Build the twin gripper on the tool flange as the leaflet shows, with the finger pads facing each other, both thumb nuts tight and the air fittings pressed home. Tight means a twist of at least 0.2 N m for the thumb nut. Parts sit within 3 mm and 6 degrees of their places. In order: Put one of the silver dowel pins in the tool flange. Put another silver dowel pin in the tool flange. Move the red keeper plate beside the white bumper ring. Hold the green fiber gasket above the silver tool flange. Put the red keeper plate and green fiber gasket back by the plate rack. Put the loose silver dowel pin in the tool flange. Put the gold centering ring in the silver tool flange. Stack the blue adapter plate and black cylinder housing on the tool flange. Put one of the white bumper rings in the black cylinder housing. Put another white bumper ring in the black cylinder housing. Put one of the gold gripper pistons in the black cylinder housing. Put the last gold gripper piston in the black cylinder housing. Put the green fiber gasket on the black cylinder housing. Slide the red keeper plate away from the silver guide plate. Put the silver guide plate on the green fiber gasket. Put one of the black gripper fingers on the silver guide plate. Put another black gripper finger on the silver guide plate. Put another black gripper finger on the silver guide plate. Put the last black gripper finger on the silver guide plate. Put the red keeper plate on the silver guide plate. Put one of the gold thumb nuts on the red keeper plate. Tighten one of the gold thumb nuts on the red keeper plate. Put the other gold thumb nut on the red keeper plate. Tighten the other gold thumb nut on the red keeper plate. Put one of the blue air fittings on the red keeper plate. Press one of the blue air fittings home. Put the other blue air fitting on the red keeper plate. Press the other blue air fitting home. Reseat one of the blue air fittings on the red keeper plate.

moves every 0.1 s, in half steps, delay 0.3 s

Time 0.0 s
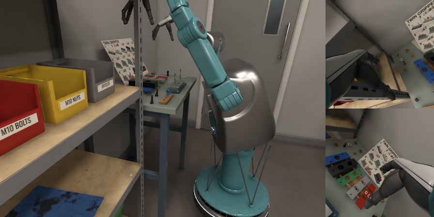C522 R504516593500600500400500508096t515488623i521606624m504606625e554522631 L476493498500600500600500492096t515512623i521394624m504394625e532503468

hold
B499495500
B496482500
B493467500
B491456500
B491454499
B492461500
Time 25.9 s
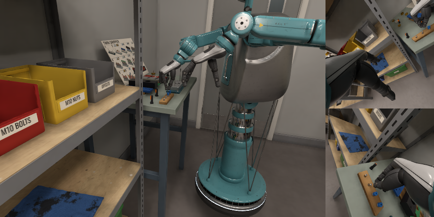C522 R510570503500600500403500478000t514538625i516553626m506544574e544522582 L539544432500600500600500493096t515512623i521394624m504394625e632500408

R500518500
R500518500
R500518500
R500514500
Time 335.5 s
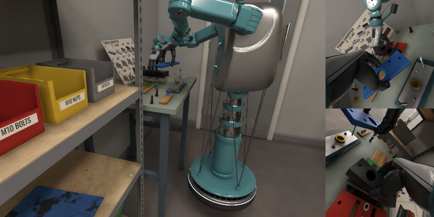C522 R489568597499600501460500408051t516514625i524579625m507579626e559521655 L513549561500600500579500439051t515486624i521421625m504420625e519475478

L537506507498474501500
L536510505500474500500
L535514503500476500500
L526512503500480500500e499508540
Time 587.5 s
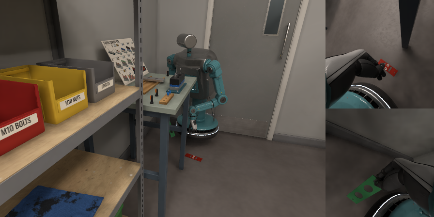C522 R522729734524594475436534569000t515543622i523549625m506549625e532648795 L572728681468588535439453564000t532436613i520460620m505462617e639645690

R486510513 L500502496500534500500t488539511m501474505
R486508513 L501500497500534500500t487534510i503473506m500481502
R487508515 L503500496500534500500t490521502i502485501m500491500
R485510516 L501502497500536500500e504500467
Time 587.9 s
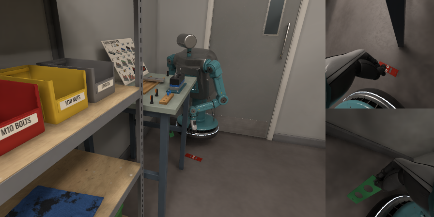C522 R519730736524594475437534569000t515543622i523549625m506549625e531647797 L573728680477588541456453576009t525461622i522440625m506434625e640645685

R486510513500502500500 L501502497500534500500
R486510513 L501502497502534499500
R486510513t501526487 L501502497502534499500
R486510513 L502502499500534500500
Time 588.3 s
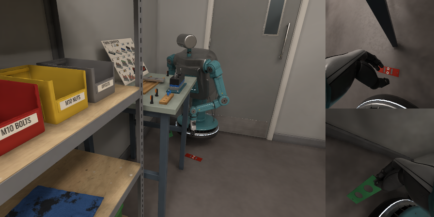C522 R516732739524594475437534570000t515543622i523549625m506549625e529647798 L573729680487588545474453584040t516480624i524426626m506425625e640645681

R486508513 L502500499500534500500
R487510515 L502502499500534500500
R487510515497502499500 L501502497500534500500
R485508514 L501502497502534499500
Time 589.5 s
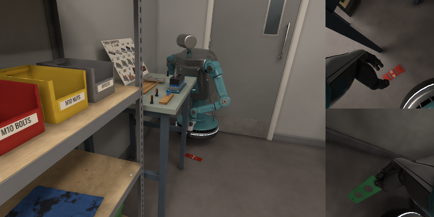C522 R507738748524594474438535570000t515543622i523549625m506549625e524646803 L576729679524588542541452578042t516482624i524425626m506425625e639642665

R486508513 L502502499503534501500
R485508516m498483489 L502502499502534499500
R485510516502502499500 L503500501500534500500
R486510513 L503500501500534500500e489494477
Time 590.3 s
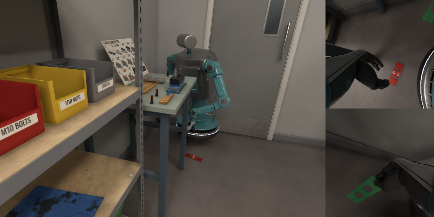C522 R500743754524594474440535571000t515543622i523549625m507549625e521645804 L577730679542588523576452544042t516482624i524425626m506425625e636640656

R485510516499502498500 L503502501502534499500
R486508513t501525487m498483488e487496504 L503502501500534500500
R486508513 L503502501500534500500
R486510513 L503502501502534499500
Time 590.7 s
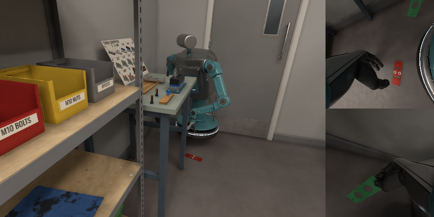C522 R498744757524594474440535572000t515543622i523549625m507549625e520644805 L578730678547587513584452526042t516482624i524425626m506425625e634639653

R486510513 L503500501500534500500
R485508516 L504500503500534500500
R485508516500502500500 L503502501500534500500
R487510515 L504502500500534500500
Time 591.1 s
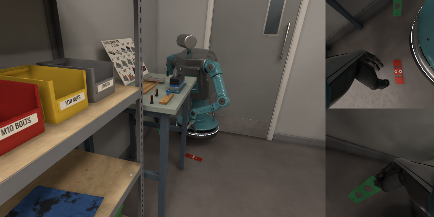C522 R495746760524593473441536572000t515543622i523549625m506549625e518644805 L578731678549587501587451503042t516482624i524425626m506425625e632638650

R486510513 L504500500502534499500
R486508513 L505500502502534499500e485494483
R486508513 L504502500500534500500
R485508514 L503502501500534500500
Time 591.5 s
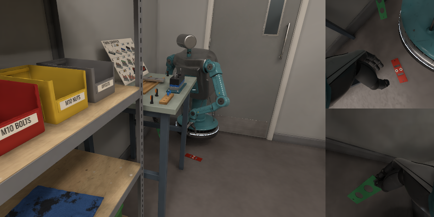C522 R492748763524593473441536572000t515543622i523549625m506549625e517644805 L579731678547587488585452480042t516482624i524425626m506425625e630638648

R485508514500502500500 L505502502500534500500
R486510513 L505502502500534500500
R487510515 L504500500502534499500
R486508513 L504500500502534499500
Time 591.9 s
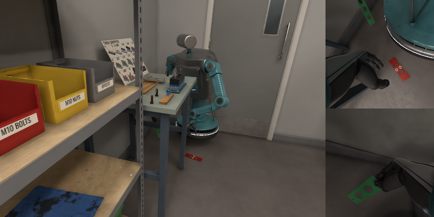C522 R488750766524593473441536572000t515543622i523550625m506549625e515644805 L580731678542587477577452459042t516482624i524425626m506425625e627636645

R486508513 L504502500500534500500
R485508514500502500500 L504502500500534500500
R485508514 L505502502500534500500
R486508513 L507502501500532500500
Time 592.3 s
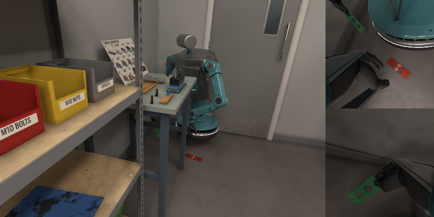C522 R485752769524593473442536573000t515543622i523550626m506549625e514644804 L581731677535588467564452440042t516482624i524425626m506425625e625635642

R489508510 L504500500500526500500
R493506508 L502500499502518499500e487494491
Rt501524488 L503500501502510499500
hold
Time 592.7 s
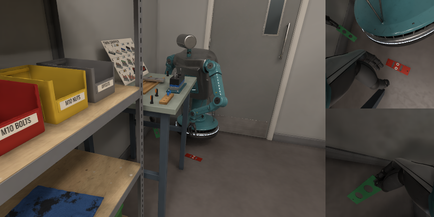C522 R482754772524593473442536573000t515543622i523550626m506549625e512644803 L582732677525588458546452425042t516482624i524425626m506425625e622635640

R500500500
hold
B499501499
B496505492
B489514479
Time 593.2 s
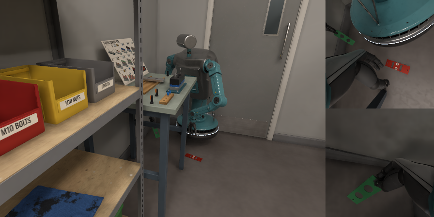C522 R482755773524593473442536573000t515543623i523550626m506549625e512644803 L582732677523588458542452423042t516482624i524425626m506425625e621634640

B481524465
B475533452
Ri495484492 B471540442
B467545435
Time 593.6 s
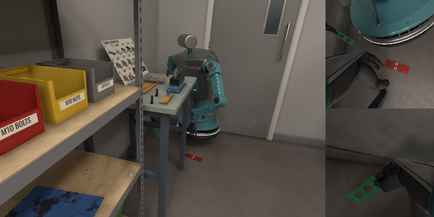C522 R488755777523593472446536576000t515543623i523550626m506549625e517644805 L583732677521588457539452421042t516482624i524425626m506425625e620634639

Ri495485493 B465548431
Ri495490496 B465548431
B467546434
B471541440
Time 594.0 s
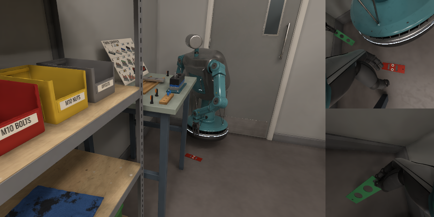C522 R515755794517593468461536585000t515542623i525548625m506550625e547644815 L590732678513588454523452415042t516482624i524425626m506425625e620634633

Ri495485493 B475535449
B480527461
B487517474
B494507488
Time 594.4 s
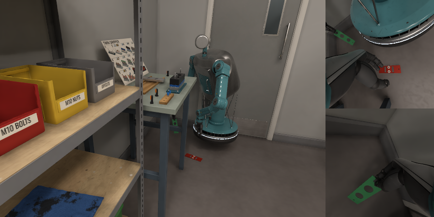C522 R547755805510593465478536591000t514543623i523549625m506550625e584644820 L598732676503588452506452412042t516482624i524425626m506425625e617634627

B498505494
B496512489
Ri496484492 B493524478
B490535467
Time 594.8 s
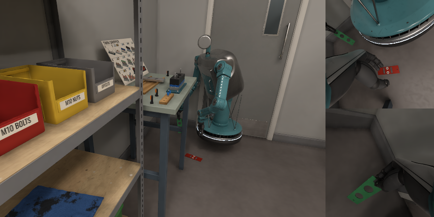C522 R558755808508593465485536592000t514543623i523549625m506549625e599644820 L600732676500588452500452412042t516482624i524425626m506425625e616634624

B487543459
B485550452
Rt502524488i496483491 B484556447
B484560444
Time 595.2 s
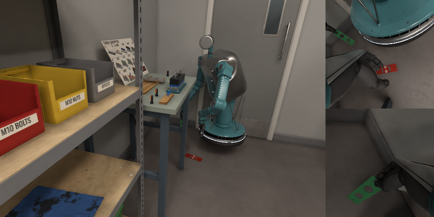C522 R570755805505593464492536593000t514543623i522549625m505549625e609644815 L601732670497588452493452413042t516482624i524425626m506425625e613634619

B484562442
Ri496486494 B484561442
B484558445
B485554449
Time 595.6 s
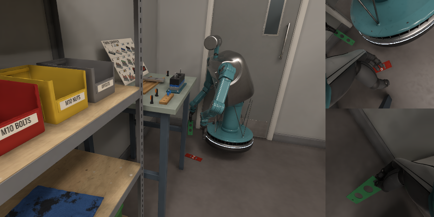C522 R594755796499593464508536593000t514542623i524548625m506550625e634644799 L603732657488588453478452415042t516482624i524425626m506425625e607634605

Ri496481490 B487548455
Ri497479489 B489540462
Ri497481490 B491531470
Ri496487494 B494521480
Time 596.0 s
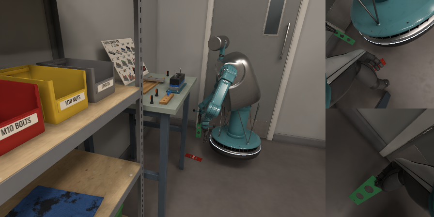C522 R617755782493593465523536590000t514542623i520549625m505549624e657644779 L602732645481588456464452420042t516482624i524425626m506425625e597634592

B497510490
B499505497
B501510497
Ri495488494 B503521493
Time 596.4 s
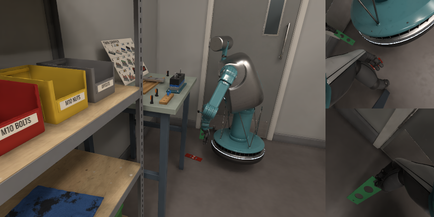C522 R627755774490593465531536588000t514542623i524548625m506549625e669644765 L601732638477588458458452423042t516482624i524425626m506425625e590634586

B504532489
B505541486
B506549484
B507556482
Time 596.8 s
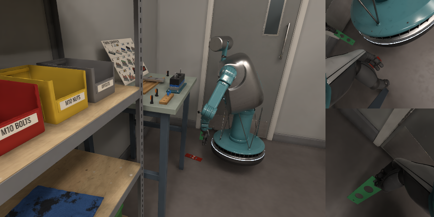C522 R626755769489593465532536587000t514542623i524548625m506549625e668644761 L598732634477588458457452424042t516482624i524425626m506425625e587634582

B507560480
B508563479
B508564479
B508563480
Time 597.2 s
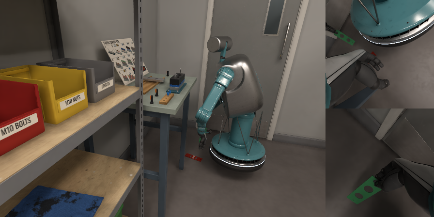C522 R623755748487593466537536585000t514542623i524548625m506549625e664644735 L586732614474588460452452426042t516482624i524425626m506425625e571634563

R500500500498500501500 B508560480
Rt503525488i495486493 B508556481
B507550483
B505542486
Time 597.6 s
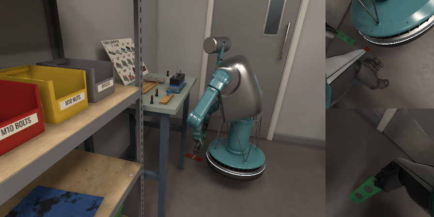C522 R618755728485593467542536583000t514542623i524548625m506549625e659644716 L574732597472588461448452429042t516482624i524425626m506425625e558634548

Ri495484492 B504534489
B503525492
B502514495
Ri495486493
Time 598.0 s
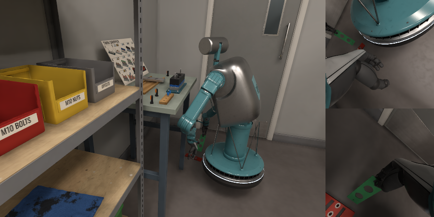C522 R613755711483593467546537581000t515542623i523549625m505549625e653644696 L562732582470588463444452432042t516482624i524425626m506425625e543634533

hold
hold
hold
Ri495484492
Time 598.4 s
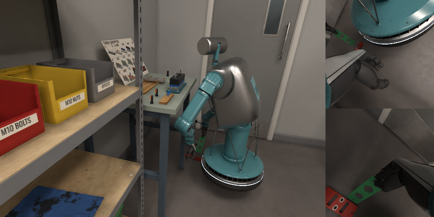C522 R612755707483593467547537580000t515542623i524548625m506549625e651644690 L559732579470588463444452433042t516482624i524425626m506425625e538634529

hold
hold
R490516507501496502500i495486493m499483488
R481532511504490503500i495487494
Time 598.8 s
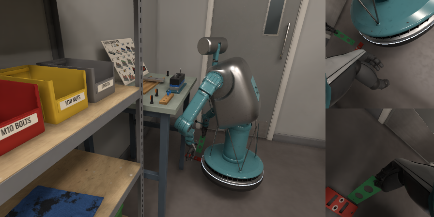C522 R612755707483593467547537580000t515542623i524548625m506549625e651644690 L559732579469588463444452433042t516482624i524425626m506425625e539634529

R485538510i495486493
R495538503i496480490
R499534498t503524489i497477488m499484490
R498528496t502524488i496481490
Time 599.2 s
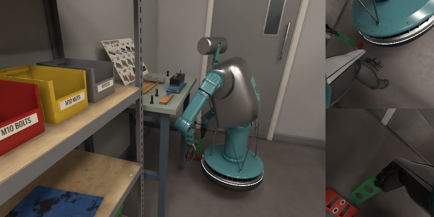C522 R609760709483593468543536583000t515542623i519550625m506548624e644646688 L559732579469588463444452433042t516482624i524425626m506425625e538634529

R498518496i495484492m499484489
R497512495t502526487i495486493
R496506491
R492502488
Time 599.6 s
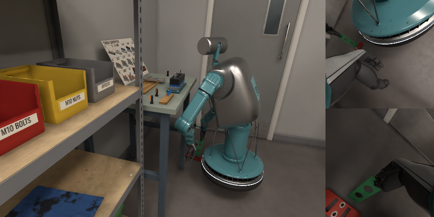C522 R609766708483593468543536583000t515542623i524548625m506549625e635648686 L559732579469588463444452433042t516482624i524425626m506425625e538634529

R495500489t502525488i495487494
R497500493
R500502491501504502500i495485492
R503502488500508500500i497479488
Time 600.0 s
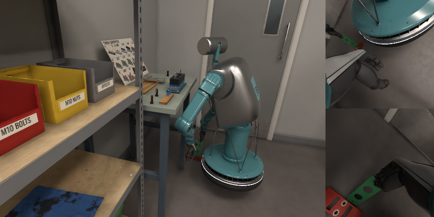C522 R608767707483593468543536583000t515542623i525548625m506549625e632648684 L559732579469588463444452433042t516482624i524425626m506425625e538634529

R507500483500512500500
R507500479500516500500i496483491
R508500476500518500500t501525488i495485493
R508500474500518500500
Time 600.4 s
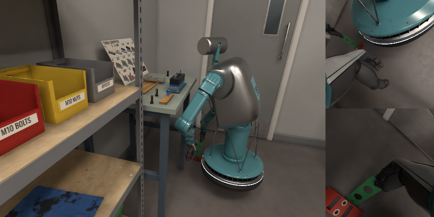C522 R608767704482593469546536581000t515542623i523548625m506549625e633649683 L559732579469588463444452433042t516482624i524425626m506425625e538634529

R507500477502516499500
R504500476500516500500i495487494
R504500476500518500500i495488494
R506500475500518500500i495485493
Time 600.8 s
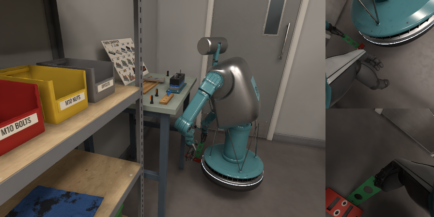C522 R610767699478593472557536574000t515542623i525548625m506549625e636649681 L559732579469588463444452433042t516482624i524425626m506425625e538634529

R503502474500516500500i497478488
R501502475500516500500
R501500475500518500500i496484492
R500500473500518500500i496487494
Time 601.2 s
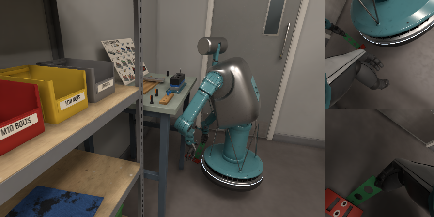C522 R611767693474593475567536565000t515542623i523548625m506549625e638650676 L559732579469588463444452433042t516482624i524425626m506425625e538634529

R499502474500518500500
R497502475500516500500i496484492
R499500474500516500500i497479488
R497500475500518500500
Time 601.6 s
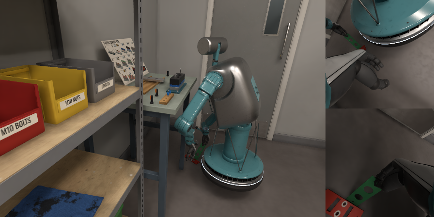C522 R611767689471593479574536557000t514542623i521549625m506549625e638650674 L559732579469588463444452433042t516482624i524425626m506425625e538634529

R497500475500518500500i496484492
R497500475500518500500i496487494e494502492
R495500476500518500500
R493500477500516500500
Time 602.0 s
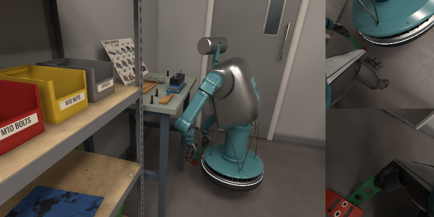C522 R610767683468593483581536547000t515542623i523547625m506549625e638651670 L559732579469588463444452433042t516482624i524425626m506425625e538634529

R491500476499516498500i496483491
R490500474499518498500
R486500476500518500500
R483500475500516500500i496485493
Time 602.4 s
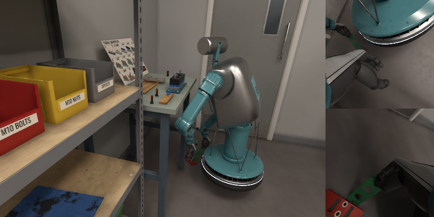C522 R609767677466593487587536534000t515542623i522549625m506549625e636651667 L559732579469588463444452433042t516482624i524425626m506425625e538634529

R482500477500516500500
R482500477500518500500
R481500478500518500500
R481502478500518500500
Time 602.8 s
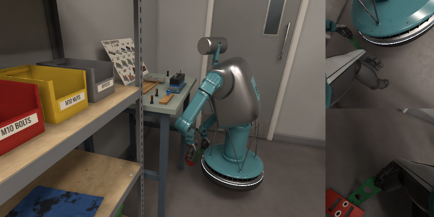C522 R606767673465593491590536524000t515542623i523548625m506549625e634651664 L559732579469588463444452433042t516482624i524425626m506425625e538634529

R480502481500516500500
R478500482500516500500
R479500484500518500500
R479500484500518500500
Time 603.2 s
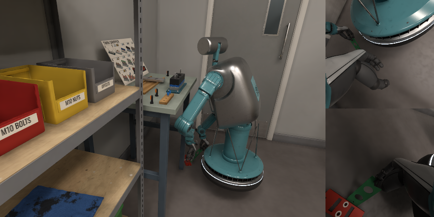C522 R602767668464593496593536512000t515542623i523548625m506549625e629651662 L559732579469588463444452433042t516482624i524425626m506425625e538634529

R477500484500518500500
R479500484500516500500
R482500486500514500500
R489500492
